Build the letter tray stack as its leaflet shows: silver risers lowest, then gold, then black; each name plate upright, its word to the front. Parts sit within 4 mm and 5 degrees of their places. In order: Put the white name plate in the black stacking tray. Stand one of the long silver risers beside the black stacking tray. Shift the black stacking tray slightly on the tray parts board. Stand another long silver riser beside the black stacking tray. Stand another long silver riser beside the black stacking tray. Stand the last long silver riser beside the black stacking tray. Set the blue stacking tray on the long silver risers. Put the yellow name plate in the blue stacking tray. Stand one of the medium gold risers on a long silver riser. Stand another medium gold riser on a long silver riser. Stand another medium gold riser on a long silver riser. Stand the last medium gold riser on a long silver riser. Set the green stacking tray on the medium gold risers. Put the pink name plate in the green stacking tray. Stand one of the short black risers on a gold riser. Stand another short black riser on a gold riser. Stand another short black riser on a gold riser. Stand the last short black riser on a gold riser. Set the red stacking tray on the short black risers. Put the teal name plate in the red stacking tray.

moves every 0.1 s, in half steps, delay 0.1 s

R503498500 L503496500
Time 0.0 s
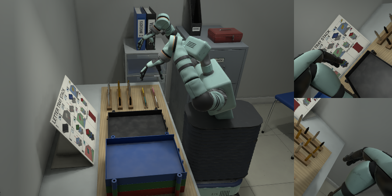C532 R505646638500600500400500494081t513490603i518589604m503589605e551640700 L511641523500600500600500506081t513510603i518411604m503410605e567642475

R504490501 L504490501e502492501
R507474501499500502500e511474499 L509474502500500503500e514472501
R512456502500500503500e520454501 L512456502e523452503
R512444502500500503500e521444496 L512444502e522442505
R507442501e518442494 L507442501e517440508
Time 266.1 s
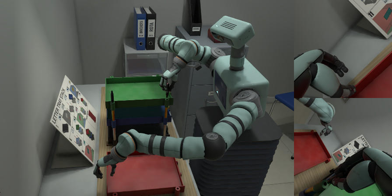C532 R529639492495600498411495454005t513529604i519546606m503546604e531612574 L465697420499600501599500513029t512482604i518440605m504440605e561643405

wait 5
R502496504
hold
R502498504
hold
hold
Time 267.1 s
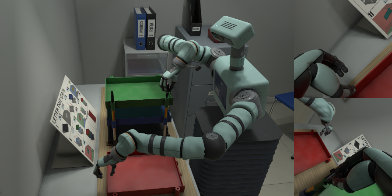C532 R528640492495600498412495454005t513528604i519546605m503546604e530612574 L465697420499600501599501513029t512482604i518440605m504440605e561642405

R503496502
R503498502498500499500
R504498501498500496500
R504498501
R504500501498500499500
R503502502498500499500e495516496
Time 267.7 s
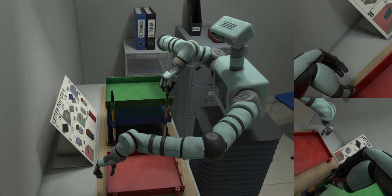C532 R529641492497600497411496454005t513528604i519546605m503546604e530613574 L465697420499600501599501513029t512482604i518440605m504440605e561642405

R503500502
R503500502
R503502502
R503504502
R505502504
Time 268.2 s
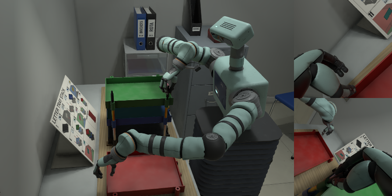C532 R529642492498600496411496454005t513528604i519546605m503546604e530615574 L465697420499600501599501513029t512482604i518440605m504440605e561643405

R503504502
R503506502
R503504502
R502504501
R502504501
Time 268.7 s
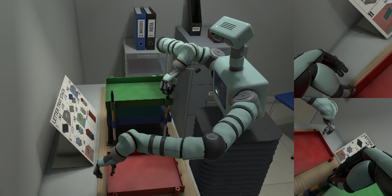C532 R529644492498600496411496454005t513528604i519546605m503546604e529616574 L465697420499600501599501513029t512482604i518440605m504440605e561643405

R503504502
R503506502
R503506502
R503504502
R503496502t501508498i499494498m500497499
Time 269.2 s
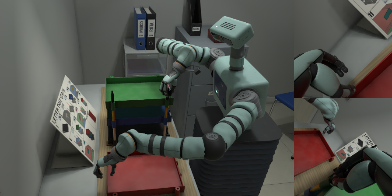C532 R529645492498600496411496454005t513528604i519546605m503546604e529617574 L465697420499600501599501513029t512482604i518440605m504440605e561643405

hold
hold
Rt501509497
R503498502
hold
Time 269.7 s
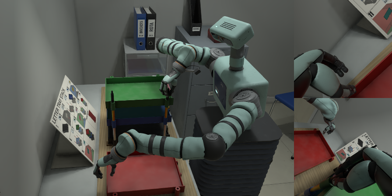C532 R529645492498600496411496454005t513529604i518546605m503546604e529616574 L465697420499600501599501513029t512482604i518440605m504440605e561643405

Rt500506498i499495498m501498499
Rt500502500i500498500m500499500
Rt500499500i500501500m500501500
Rt500499500i500501500
Rt500498500i500502500m500502500
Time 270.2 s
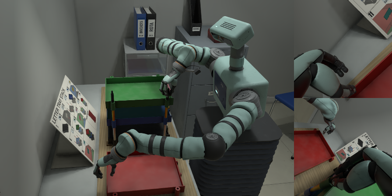C532 R529645492498600496411496454008t513527605i519547606m503547604e529616574 L465697420499600501599501513029t512482604i518440605m504440605e561643405

Rt500498500i500503500m500503500
Rt500494500i500508500m500507500
R503496502t500490500i500513500m500513501
Ri499512500m500512501
hold
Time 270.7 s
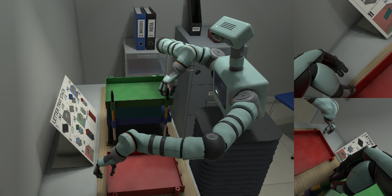C532 R529645492498600496411496454024t513520605i519557606m503556605e529616574 L465697420499600501599501513029t512482604i518440605m504440605e561643405

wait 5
Rm501501500
hold
hold
hold
hold
R502488504
R502480507
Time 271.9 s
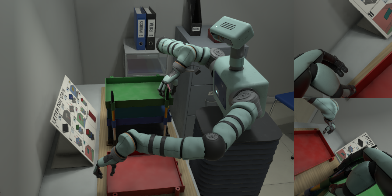C532 R529645492498600497411497454034t512516605i518562606m504563605e529616574 L465697420499600501599501513029t512482604i518440605m504440605e561643405

R495480519
R485480532
R478484547
R471488556500502500500
R461490561e496524556
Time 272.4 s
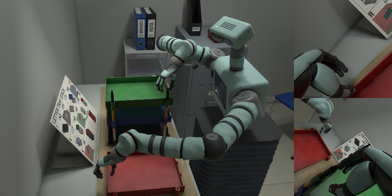C532 R525641500498600496411496454034t513516605i518562606m504563605e529616584 L465697420499600501599501513029t512482604i518440605m504440605e561643405

R453494565501504498500e498530557
R444498570503508500500e501530560
R439498574502508501500e505530558
R437498573500508500500e506532556
R437498573501510498500e508530547
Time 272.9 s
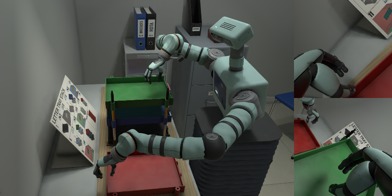C532 R512640516498600497409497458034t513516605i518562606m504563605e530622598 L465697420499600501599501513029t512482604i518440605m504440605e561643404

R437498573503510500500
R437496573502508501500
R438500571502508501500
R438498571502510501500
R437496570501510498500
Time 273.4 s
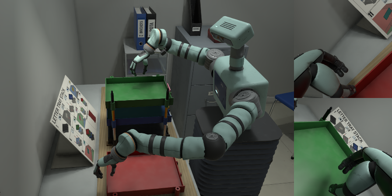C532 R492640538499600498406498466034t513516605i518562606m504563605e534629612 L466697420499600501599501513029t512482604i518440605m504440605e561643405

R438496568501508498500e504522514
R438498568502508501500
R438500571502510501500
R438500571502510501500
R439502567502508501500
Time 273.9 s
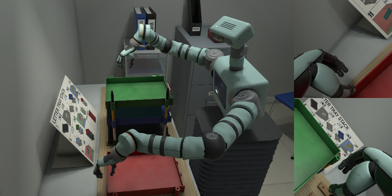C532 R474640558500600499403500475034t513516605i518562606m504563605e535633616 L465697420499600501599501513029t512482604i518440605m504440605e561643405

R441518561502508501500
R445536556502508501500
R453556547502508501500
R461570536500506503500
R469580526500504503500
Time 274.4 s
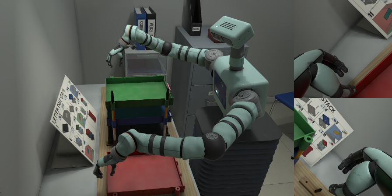C532 R458651573501600500402501481034t513516605i518562606m504563605e535641617 L465697420499600501599501513029t512482604i518440605m504440605e561643405

R473586522502504501500
R474588523502504501500
R474586526500504503500
R477586523499504502500
R479584519499504502500
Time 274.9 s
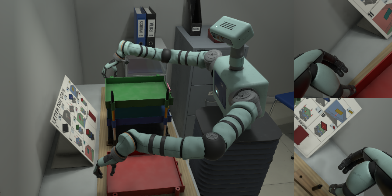C532 R450675580500600500401500485034t513516605i518562606m504563605e536653616 L465697420499600501599501513029t512482604i518440605m504440605e561643405

R488580511
R498574506
R500566503
R502556501
R503544500
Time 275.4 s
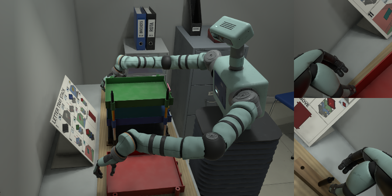C532 R447697582500600500401500486034t513516605i518562606m504563605e538662615 L465697420499600501599501513029t512482604i518440605m504440605e561643405

R503534500
R502522501
R503512500
R503504500
hold
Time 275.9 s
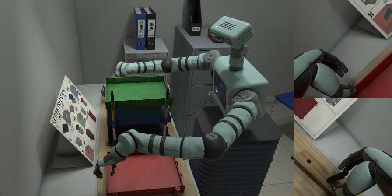C532 R447705582500600500401500486034t513516605i518562606m504563605e539665614 L465697420499600501599501513029t512482604i518440605m504440605e561643405

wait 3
R503496500
R504496498
hold
R503496500
hold
hold
R502498501t500503500i500495500m500497500
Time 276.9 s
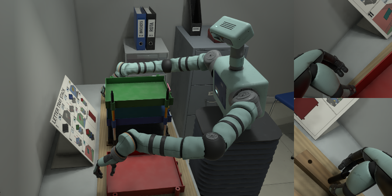C532 R447705582500600500401500486034t513516605i518562606m504563605e539665614 L465697420499600501599501513029t512482604i518440605m504440605e561643405

R502500501t500505500i500493500m500495500
Rt500505500i500493500
R504500501t500505500i500493500m500495500
Rt500504500i500493500m500495500
R502498501t500504500i500493499m500495500
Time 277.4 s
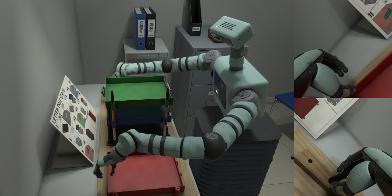C532 R447705582500600500401500486020t513522605i518553606m504556605e539666614 L465697420499600501599501513029t512482604i518440605m504440605e561643405

Rt500504500m500495500
Rt500504500m500495500
Rt500505500i500498500m500495500
Rt500505500i500499500m500496500
Rt500503499m500500499
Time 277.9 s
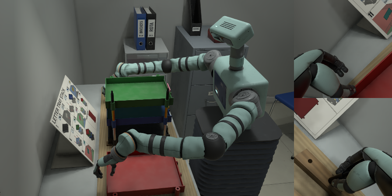C532 R447706582500600500401500486010t513526605i518548605m504549605e539665614 L465697420499600501599501513029t512482604i518440605m504440605e561643405

Rt500505498i500496498m500500499
Rt501503498
Rt501505499i500494499m500498500
hold
hold
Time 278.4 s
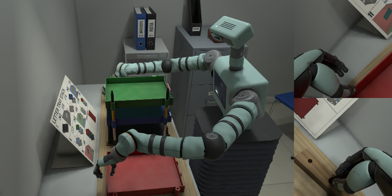C532 R447706582500600500401500486008t512528604i518547606m504548605e539665614 L465697420499600501599501513029t512482604i518440605m504440605e561643405

Rt501506499i499495498
Rt501507498
Rt502508497i499494497m500498499
Rt502508498
hold
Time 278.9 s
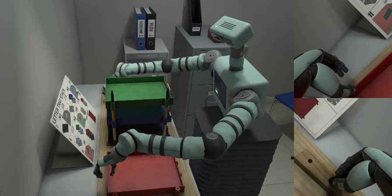C532 R447706582500600500401500486007t512528604i518547605m504548605e539665614 L465697420499600501599501513029t512482604i518440605m504440605e561643405

Ri500494498
hold
R504492501
R503486502
R503478502
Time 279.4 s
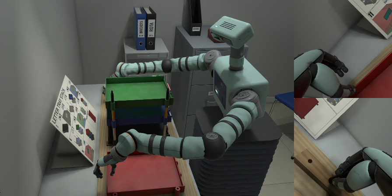C532 R447705582500600500401500486007t513528605i518547605m504547605e539665614 L465697420499600501599501513029t512482604i518440605m504440605e561643405

R502468501
R503458500
R504448498
R504436498
R505430494
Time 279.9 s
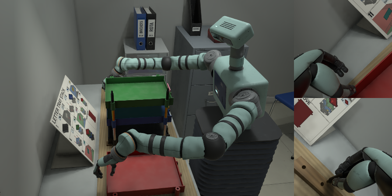C532 R447693582499600500401499486006t513528605i518547605m504547605e538660615 L465697420499600501599501513029t512482604i518440605m504440605e561643405

R511420486
R515412481
R513410480i499493498
R512410479500500503500i499494498
R512410479
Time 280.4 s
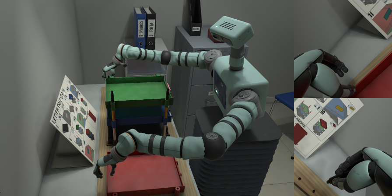C532 R450670577498600500401498486006t513528605i518547605m504547605e535650614 L465697420499600501599501513029t512482604i518440605m504440605e561643405

R512408482
R509408482499500502500
R508408481
R510410475
R515416468
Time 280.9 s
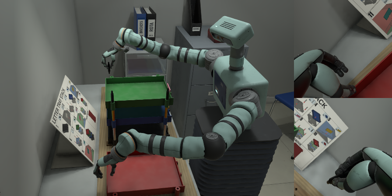C532 R452645571497600499401497486006t513528605i518547605m504547605e532636609 L465697420499600501599501513029t512482604i518440605m504440605e561643405

R519434451500500503500
R522456433
R523478429
R522494433
R520500442499500502500t502509497i499493497
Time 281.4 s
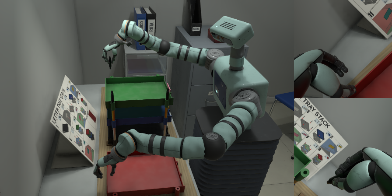C532 R456636553496600500401496486006t513528605i518547605m504547605e529630600 L465697420499600501599501513029t512482604i518440605m504440605e561643405

R516502454t502510497i499492497
R512508469
R508514483t501508497i500493497
R505516494t501507498i500494498m500499500
R503512500
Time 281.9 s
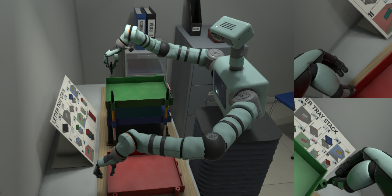C532 R459639545496600500401496487006t513528604i518546605m504548605e528632597 L465697420499600501599501513029t512482604i518440605m504440605e561643405

R503504502
hold
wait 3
R502498504
hold
hold
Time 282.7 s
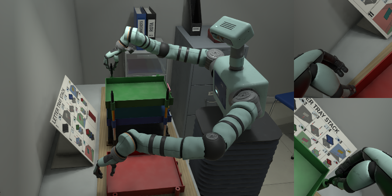C532 R458640545496600499401496486006t513528604i518547605m504548605e528632597 L465697420499600501599501513029t512482604i518440605m504440605e561643405

hold
R504498501
R504500501502500501500
hold
R502500501502500501500
R502502501
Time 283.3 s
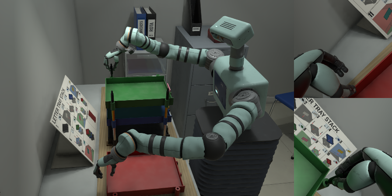C532 R458640545495600501401495486006t513528604i518547605m504548605e528632597 L465697420499600501599501513029t512482604i518440605m504440605e561643405

R504502501
R504502501
R503502502
R503502502
R503502502
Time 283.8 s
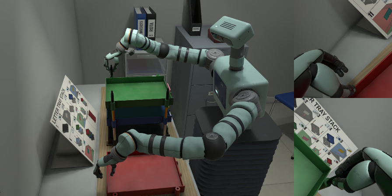C532 R458642545495600501401495486006t513528604i518547605m504548605e528633597 L465697420499600501599501513029t512482604i518440605m504440605e561643405

R503502502
R503504502
R503504502
R503504502
R503506502
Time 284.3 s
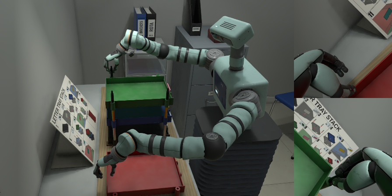C532 R458644545495600501401495486006t513528604i518547605m504548605e528635598 L465697420499600501599501513029t512482604i518440605m504440605e561643405

R503506502
R502504501
R502506501i499493497m500498499
R503508502t502508498i499492497
R500498503t502509498m500497499
